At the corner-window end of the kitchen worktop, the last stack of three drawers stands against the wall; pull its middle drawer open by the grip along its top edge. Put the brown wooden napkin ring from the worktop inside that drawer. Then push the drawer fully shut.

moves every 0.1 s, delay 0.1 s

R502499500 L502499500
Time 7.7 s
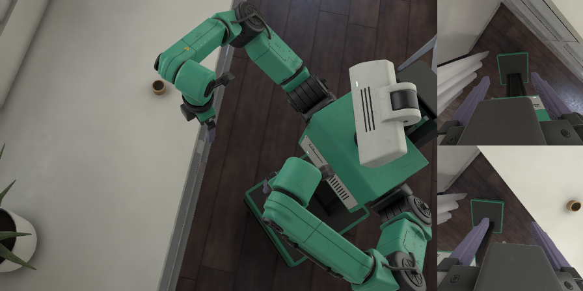C571 R488741347500600500446500584080e514714406 L533728293500600500446500584080e583702252

R499502503500501501500 L499504504502500501500
R495505508500503503500 L494511510505500503500e503501497
R491510515499506504500 L488519518508500505500e503503494
R487514521498508505500 L484526526511500507500
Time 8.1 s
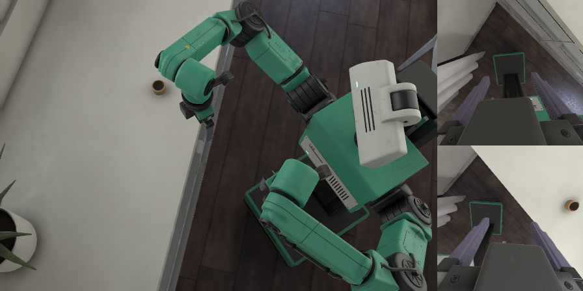C571 R486743350497600500449499586080e515716407 L531732296497600505446494584080e583703252

R484516525499509507500 L481531532513500509500
R481518527499510508500 L479532534514499509500
R481518527499510508500 L480532533515499509500
R482518527499510508500 L481533533515500510500
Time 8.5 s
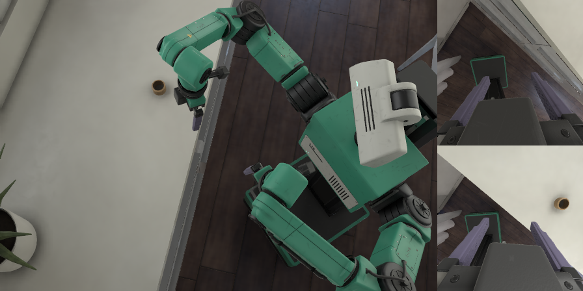C571 R478751361487599498462497593080e517726416 L521746310485596523448472581080e580709248

R483519529499511508500 L481533533515500510500
R483520530499511508500 L480532535515500510500
R482519530499511508500 L479532535515499510500
R481519530499511508500e513526510 L479531534515499510500e493515498
